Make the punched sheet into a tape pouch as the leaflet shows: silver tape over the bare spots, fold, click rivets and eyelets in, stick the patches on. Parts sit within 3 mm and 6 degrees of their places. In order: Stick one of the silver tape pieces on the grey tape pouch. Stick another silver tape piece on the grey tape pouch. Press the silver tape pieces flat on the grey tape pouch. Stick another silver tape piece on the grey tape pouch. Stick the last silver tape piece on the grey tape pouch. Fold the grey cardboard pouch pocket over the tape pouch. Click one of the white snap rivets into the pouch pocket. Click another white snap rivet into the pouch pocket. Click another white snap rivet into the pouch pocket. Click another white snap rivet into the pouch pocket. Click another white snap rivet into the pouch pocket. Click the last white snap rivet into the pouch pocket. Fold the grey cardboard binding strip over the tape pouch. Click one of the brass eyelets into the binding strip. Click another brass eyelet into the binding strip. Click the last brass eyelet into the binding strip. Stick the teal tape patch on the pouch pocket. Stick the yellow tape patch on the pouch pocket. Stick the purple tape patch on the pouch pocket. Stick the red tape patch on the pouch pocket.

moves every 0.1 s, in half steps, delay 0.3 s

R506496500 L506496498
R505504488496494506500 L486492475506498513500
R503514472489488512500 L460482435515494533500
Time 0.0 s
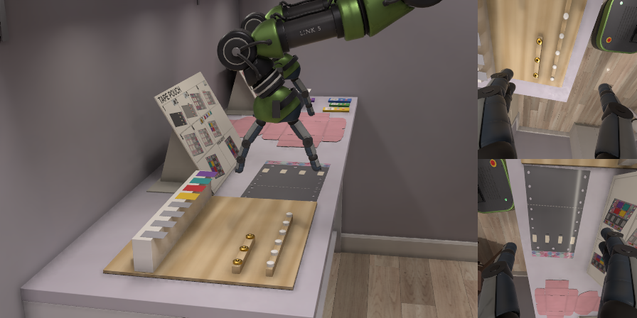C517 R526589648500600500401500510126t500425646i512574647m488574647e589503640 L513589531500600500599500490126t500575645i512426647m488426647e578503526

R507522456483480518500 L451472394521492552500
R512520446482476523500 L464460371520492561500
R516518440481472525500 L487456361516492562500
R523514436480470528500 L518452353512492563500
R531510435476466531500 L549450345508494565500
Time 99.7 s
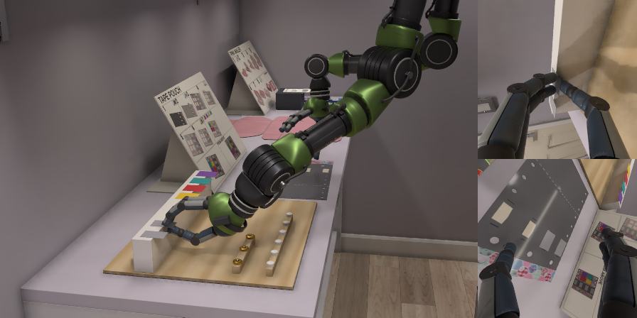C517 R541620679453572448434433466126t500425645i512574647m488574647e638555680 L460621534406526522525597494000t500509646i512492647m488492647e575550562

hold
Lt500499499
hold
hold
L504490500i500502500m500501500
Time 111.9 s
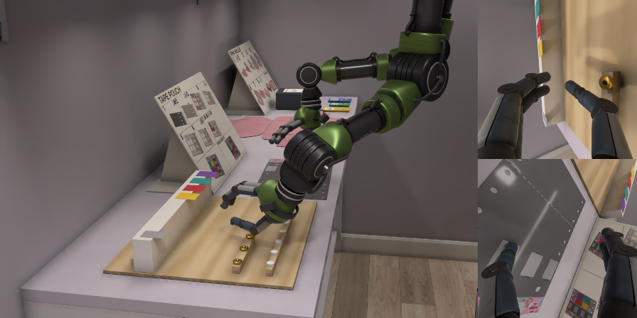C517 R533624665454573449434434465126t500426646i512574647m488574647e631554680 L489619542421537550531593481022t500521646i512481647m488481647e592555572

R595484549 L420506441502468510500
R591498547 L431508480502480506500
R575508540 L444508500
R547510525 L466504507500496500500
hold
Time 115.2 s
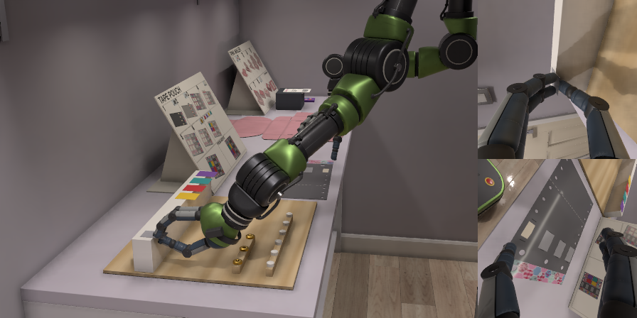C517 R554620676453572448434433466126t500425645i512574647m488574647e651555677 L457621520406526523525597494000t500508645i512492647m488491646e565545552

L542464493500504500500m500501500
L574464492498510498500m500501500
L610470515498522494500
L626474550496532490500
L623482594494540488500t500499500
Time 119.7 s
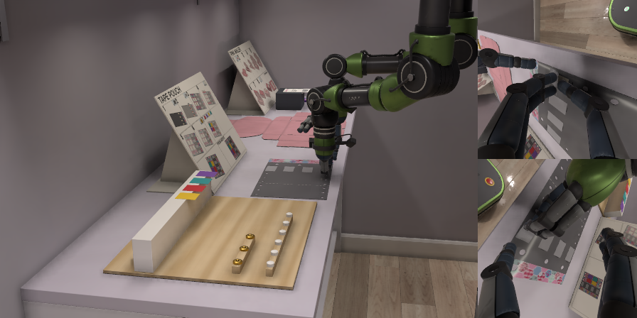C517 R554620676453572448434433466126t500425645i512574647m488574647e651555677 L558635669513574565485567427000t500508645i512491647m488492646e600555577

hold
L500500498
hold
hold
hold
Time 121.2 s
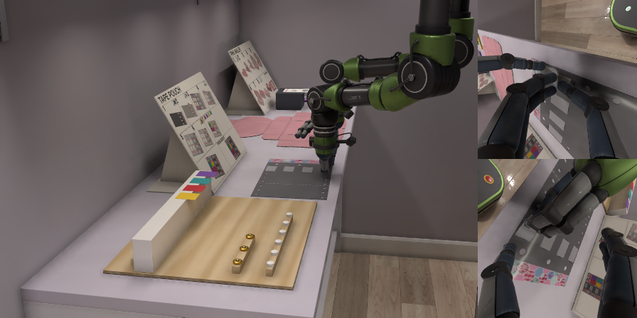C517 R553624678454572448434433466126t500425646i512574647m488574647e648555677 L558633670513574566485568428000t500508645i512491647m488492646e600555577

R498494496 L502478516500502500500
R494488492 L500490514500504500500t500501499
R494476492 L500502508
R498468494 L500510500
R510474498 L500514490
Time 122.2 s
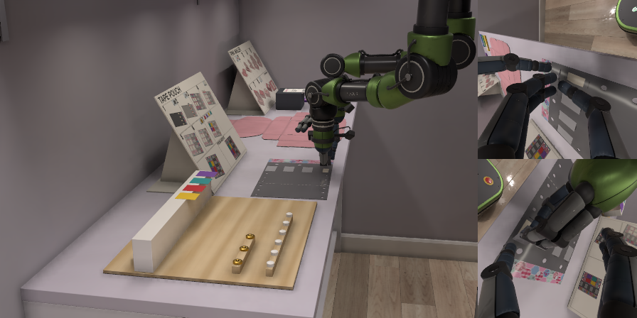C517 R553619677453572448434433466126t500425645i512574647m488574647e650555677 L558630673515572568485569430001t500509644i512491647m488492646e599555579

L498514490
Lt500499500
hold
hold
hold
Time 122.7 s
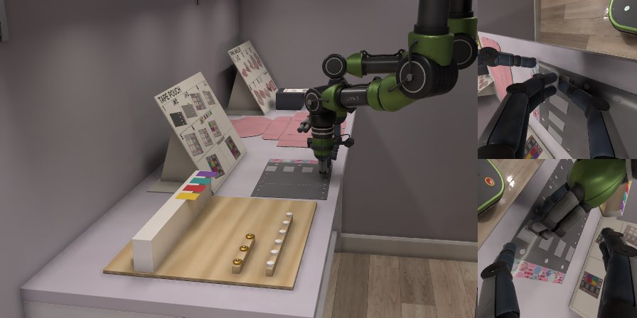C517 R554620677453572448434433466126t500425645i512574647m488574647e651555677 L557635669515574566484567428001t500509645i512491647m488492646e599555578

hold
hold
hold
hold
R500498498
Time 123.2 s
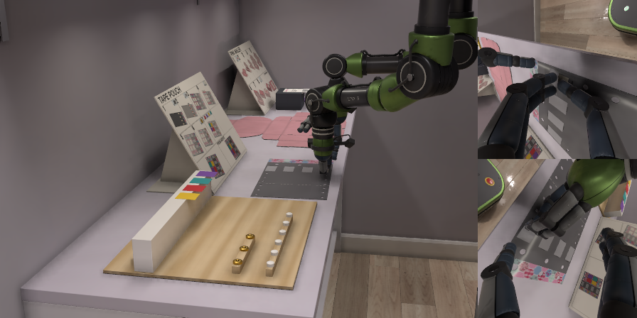C517 R554620677453572448434433466126t500425645i512574647m488574647e651555677 L557635669515574566484567428000t500508645i512491647m488492646e599555578

Lt500501500
hold
hold
hold
R487502482
R471506465
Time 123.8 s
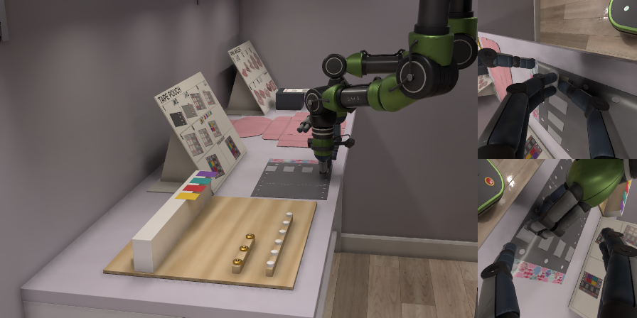C517 R554619677453572448434433466126t500425645i512574647m488574647e651555677 L557635669515574566484567428000t500509645i512491647m488492646e599555578

R463510457
R467514463
R481518475 Lt500499500
R492524488
R500524496
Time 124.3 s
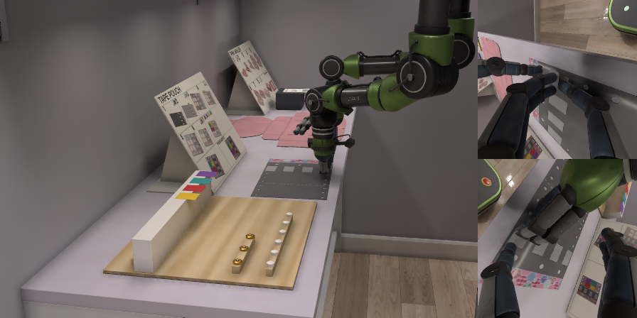C517 R550621672453572448434433466126t500425645i512574647m488574647e648555678 L557635669515574566484567428001t500509645i512491647m488492646e599555578

R502520500
hold
L500500496
L500500494t500500499
Rt500495499 L498500494
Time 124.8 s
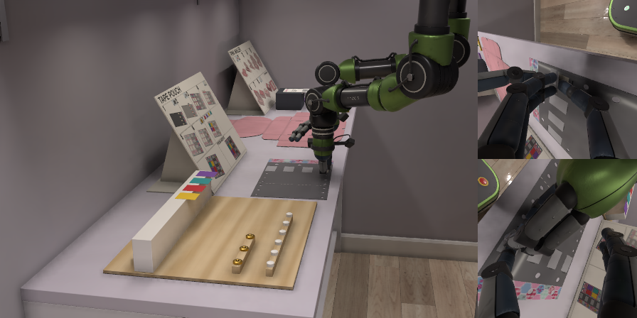C517 R548624669454573449434434466126t500427646i512574647m488574647e645555678 L557635669514574566484567428000t500509645i512491647m488492646e599555578

R500510498t500495498 L498498494
R500508498t500494498
Rt500493497
R500506498t500492497 Lt500498499
Rt500492496
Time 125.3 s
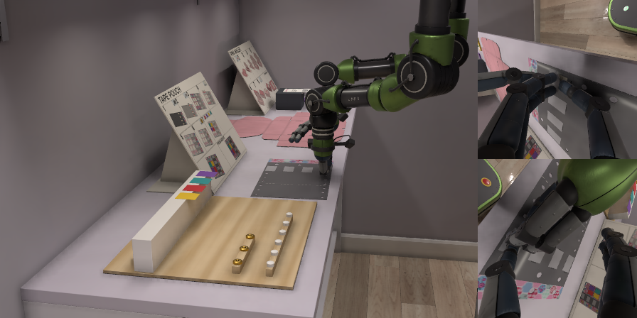C517 R548624670455574449432435465126t500428647i512574647m488574647e644555678 L557635668515574566484567428001t500510645i512491647m488492646e599555578

L500498498t500499500
Rt500493496
hold
Rt500493497
hold
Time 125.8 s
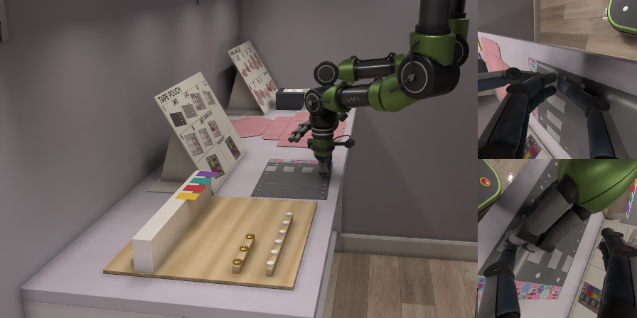C517 R547624669455573449433434465126t500426646i512574647m488574647e644555678 L557635668515574566484567428000t500508644i512491647m488492646e600555578

Rt500493497
hold
hold
L500498496
L498496492
Rt500492496 L498494488
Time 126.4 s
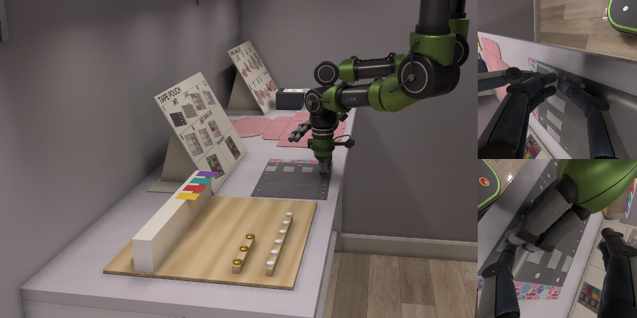C517 R547624669454573449433434465126t500426646i512574647m488574647e644555678 L557635668515574566484567428000t500509645i512491647m488492646e600555577

L498492488
hold
Lt500501500i500499500
Lt500501501m500499500
hold
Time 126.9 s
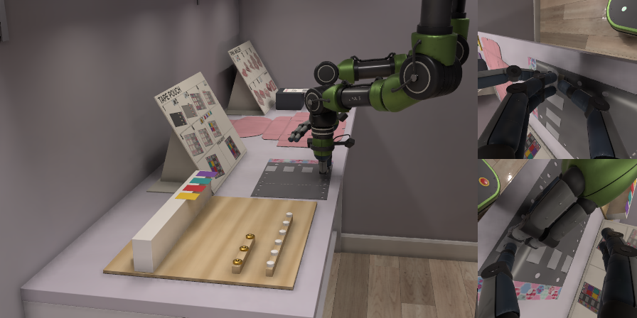C517 R547624669454573449433434466126t500425645i512574647m488574647e644555678 L556634666515574566484567428000t500509645i512491647m488492646e600555576

Lt500501501
L500498500t500505500i500496500m500496500
L500490494t500513500i500488500m500487501
L498482488t500518500i500483500m500482501
L497476476m500485500
R504508500 L491474466498500500500
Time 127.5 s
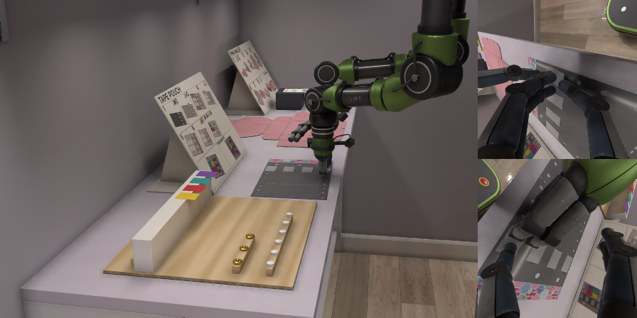C517 R547624669454573449433434466126t500425645i512574647m488574647e644555678 L556634666515574566484567428004t500511646i512490647m488490646e601555576

R500502498 L475480455492500502500
R496494494t500492497 L458488445484500503500m500499500
R496482494t500492497 L436494432476500507500
R498474494 L422494422468500507500
R502480488t500503501 L415496411464498509500
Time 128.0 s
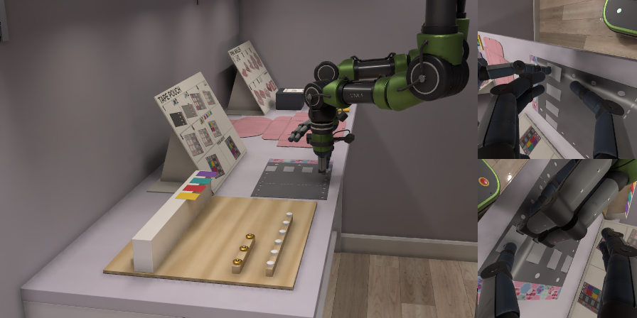C517 R547624669454573449433434466126t500425645i512574647m488574647e644555678 L555629660515575565484566427039t500529646i512473647m488472647e603555573

R507496482t500507503 L413496407462498509500
R507520482 L411498405462498509500
R504532490 L413498407464500509500
R502526498t500502501 L420498419466500507500
L434498432472500507500
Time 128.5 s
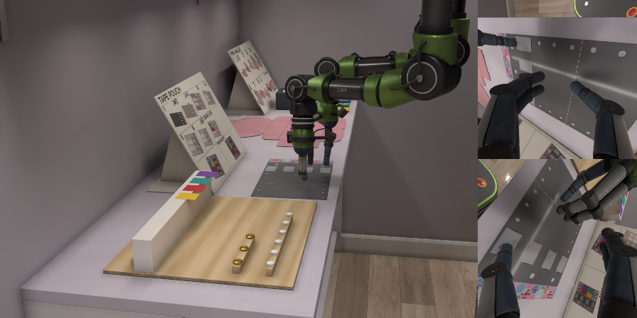C517 R546621667454572449434433466126t500421644i512574647m488574647e645555678 L538628643510588547481548414039t500529646i512473647m488472647e601555577

R500496500 L448498446476498505500
R498482496 L461498461482498505500
R497478484t500498499 L477498477
R497486474
R499508474 L500498496
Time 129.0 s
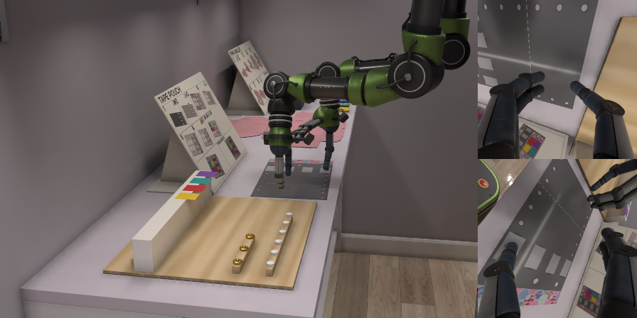C517 R547624666454573449433434465126t500427646i512574647m488574647e645555678 L522628625506597525480526406039t500529646i512473647m488472647e593555582

R500524486
R502524496
hold
R500496500 L500500500
R498480502500496504500
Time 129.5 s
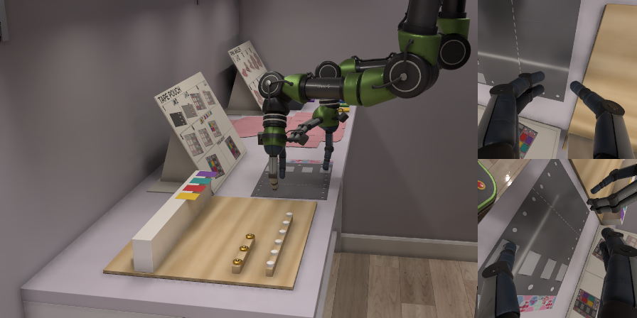C517 R546623662454572448434433466126t500425645i512574647m488574647e645555678 L519628622504598521480521404039t500529646i512473647m488472647e592555582

R485476522502484506500
R473480545506468510500
R456490567510454512500
R448494578511448516500
R447494580509448516500
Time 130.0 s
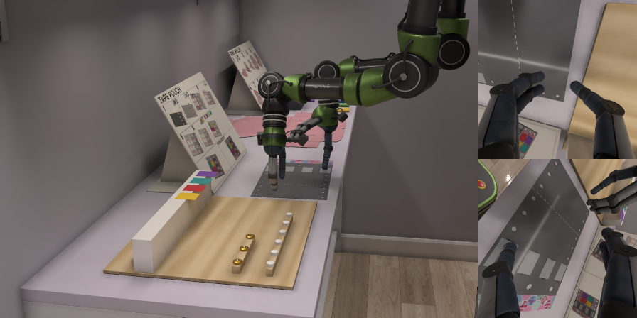C517 R545622663455572448435433463126t500425646i512574647m488574647e644555678 L518628622504598521480521404039t500529646i512473647m488472647e592555582

R452494575510452514500
R462494561508460512500
R471494545506468510500
R485496528504480506500
hold
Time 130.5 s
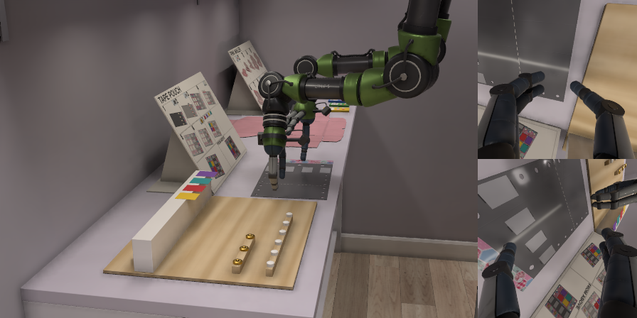C517 R535620679468572438461430440126t500425646i512574647m488574647e629554682 L518628622504598521480521404039t500529646i512473647m488472647e592555582

hold
hold
hold
Lt500502501i500497501m500498501
Lt500513503i500486503m500487503
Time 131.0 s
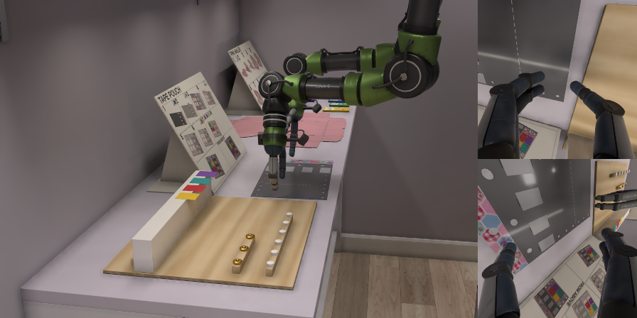C517 R531620685474572435474431433126t500425646i512574647m488574647e622552685 L519628622504598521480521404039t500529646i512473647m488472647e592555582

Lt500528503i500475502m500470503
Lt500537500i500463499m500465500
Lt500533497i500466497m500468497
Lt500520496i500478497m500480496
hold
hold
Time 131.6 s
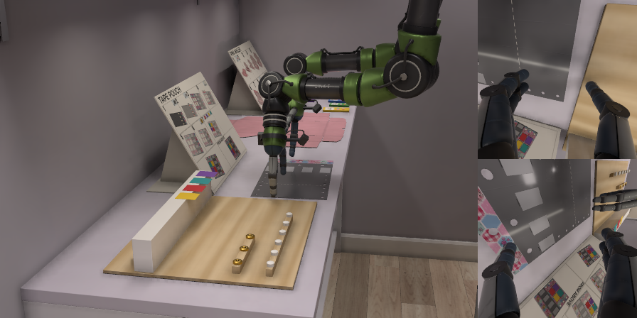C517 R531620685474572436473431433126t500425646i512574647m488574647e623552685 L519628622504598521480521404103t500561649i512441650m488441650e592555582

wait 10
R502504500t500508500i500491500m500491500 L502502500t500491500i500508500m500508500
R502508500t500512500i500488500m500488500 L502504500t500488500i500512500m500512500
R502516500t500511500i500489500m500489500 L502508500t500489500i500510499m500511500
R502520500t500511499i500490499m500490499 L502512500t500489500i500509499m500511500
R502524500t500511500i500489500m500489500 L502514500t500489500i500510500m500511500
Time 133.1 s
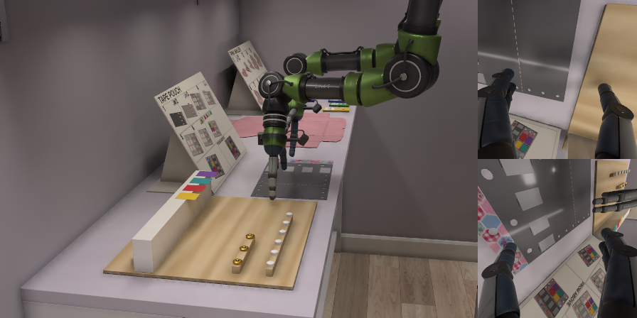C517 R531620685474572436473431433126t500427646i512572647m488572647e622552685 L519628622504598521480521404126t500573646i512429647m488428647e592555582

R502526500t500511500i500489500m500489500 L504516500t500489500i500511500m500511500
R502530502t500512500i500488500m500488500 L504518500t500489500i500511500m500511500
R502534502t500511497i500489497m500489497 L504520500t500489497i500511498m500511497
R502536502t500511492i500489492m500489492 L504522502t500489492i500511493m500511492
R502538502t500513485i500487485m500487485 L504528504t500487489i500512487m500513486
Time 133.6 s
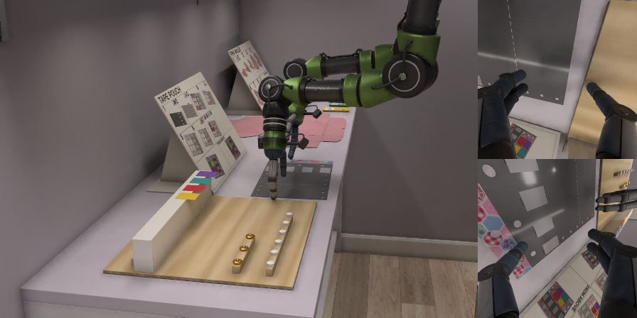C517 R531625685474572435473431433090t500446646i512553647m488553647e621552685 L519631622504598521480521404090t500554646i512446647m488447647e592555583

R502536502t500512487i500489487m500489487 L504532506t500483487i500512486m500512487
R502534500t500506496i500498498m500498498 L504532506t500487493i500508493m500507494
R502524500t500501500i500500499m500501500 L504526506t500497499i500500501m500499500
R502516498t500499500i500500499m500500499 L504516506t500500499i500499500m500499499
Rt500499498i500495496m500495496 L504510510t500498498i500502497m500502498
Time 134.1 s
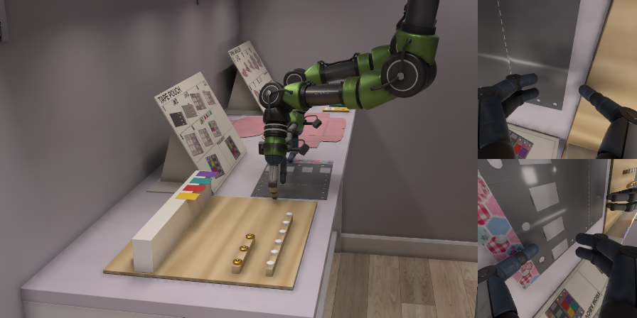C517 R531633685474572435473430433049t500466633i512532633m488532633e619551686 L519636622504598520480520404053t500537634i512466635m488468634e591555583

R502510496t500499499 L506510516
Rt500498500m500497498 L505506522i500503498m500503499
Rt500497502 L507504522t500499500i500499499
Ri500499500m500499500 L507502520t500498500i500499500m500502499
Rt500495503 L505502516m500502499
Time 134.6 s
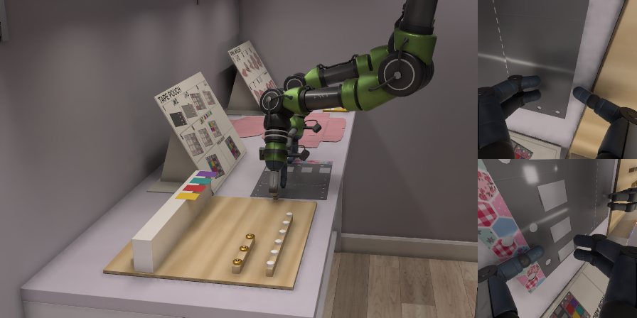C517 R531636686474572436473431433038t500474628i512529631m488530631e617550687 L519639624504598520480520404042t500530629i512470631m488470631e589554585

L506502512
Rt500495503 L504500508m500501500
Rt500494503
L502496504
Rt500493503 L502492502
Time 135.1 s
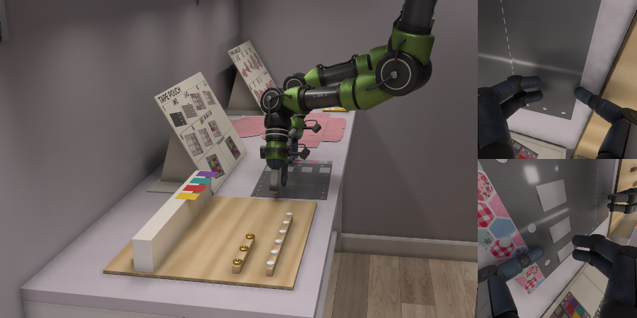C517 R531636686474573437473432432037t500474628i512528630m488528631e617550686 L520639627504598520480520404044t500532629i512470630m488473630e588554586

L502488502
Rt500492504
hold
Rt500492504
Rt500492504
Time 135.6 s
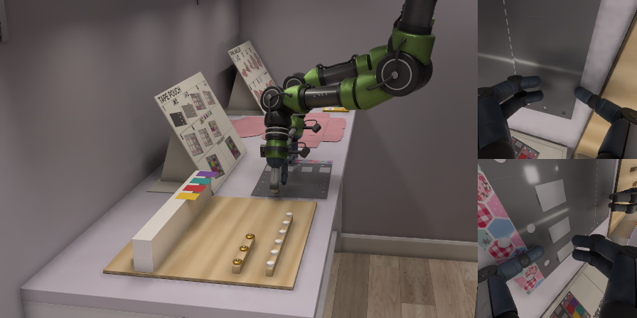C517 R531636686474573437473432432037t500473628i512528630m488528631e617551687 L520638627504598520480521404043t500532630i512470630m488473630e589554585

Rt500491504
hold
L502494504
Rt500490503 L502492506
L502484508
L502476508
L502464510
Rt500490504 L504456514
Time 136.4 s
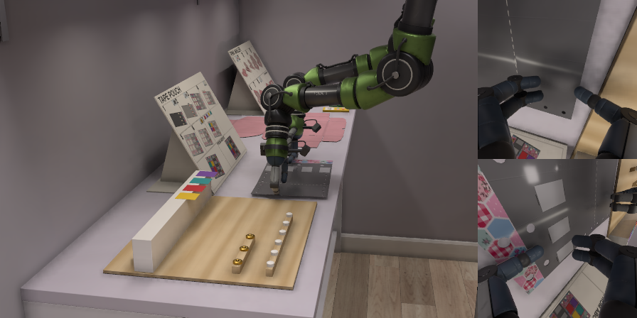C517 R531635686474573437473432432038t500472629i512528630m488528631e617551687 L520637627504598520480521404043t500532630i512470630m488473630e589554585

L505446522
Rt500489504 L507438532
L511434544504502498500
L512434554510502498500
L514442562518502497500
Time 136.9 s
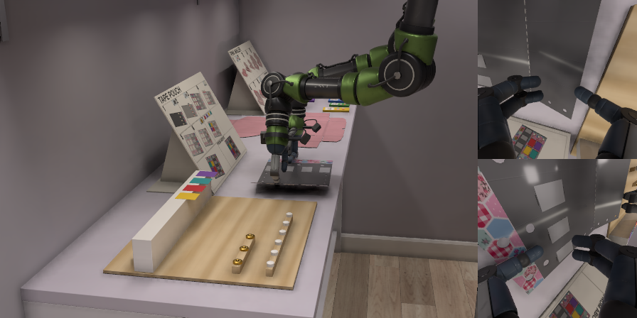C517 R531635686474573437473432432039t500472629i512528630m488528631e617551686 L521628630504598520480521404044t500533630i512470630m488473630e590554585

L516450571524500495500
L518462577526500493500
L518474579528500493500
Rt500489504 L520488581530502493500t500501502i500502500m500499501
L520500579530500493500t500503502
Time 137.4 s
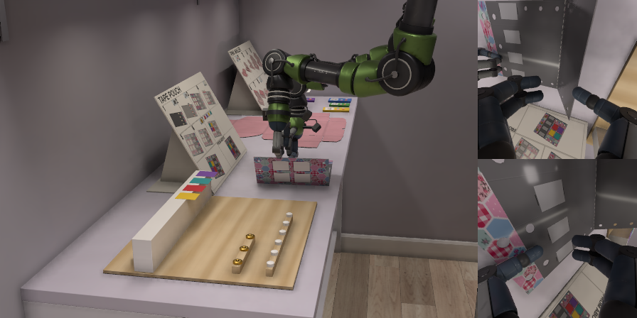C517 R531635686474573437473432432039t500472629i512528630m488528631e617550687 L523615642505595530480530407039t500528628i512470630m488473630e590554586

Rt500488504 L518512577528500493500t500503502i500502500m500499500
L516522573528500493500t500502501
L514544558528500493500
L511560544530500495500t500501501
Rt500487504 L505572524530500495500
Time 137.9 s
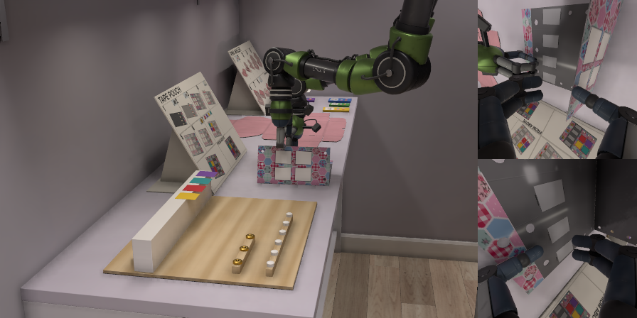C517 R531635686474573437473431432039t500472629i512528630m488528631e617551687 L527614659510587548482549415040t500529630i512472630m488473631e588554588

L502574508528500495500
L500570496520500497500
L500560492512500498500
L500544492t500500499
L500530494
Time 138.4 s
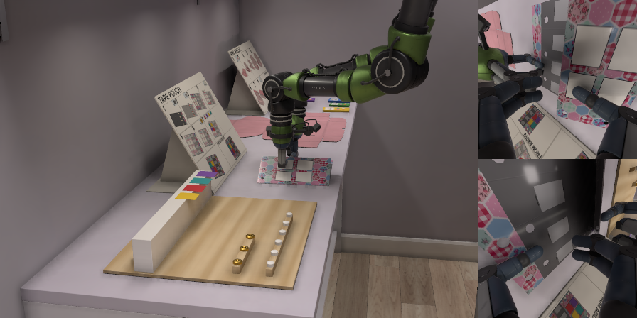C517 R531635686474573437473431432039t500472629i512528630m488528631e617551686 L528627667514574566485567427040t500530630i512472630m488472630e587554589

R502504492 L500520496t500500499
R500496486t500487504 L500514498
R500484486
R506476486 Lt500503502
R532480485
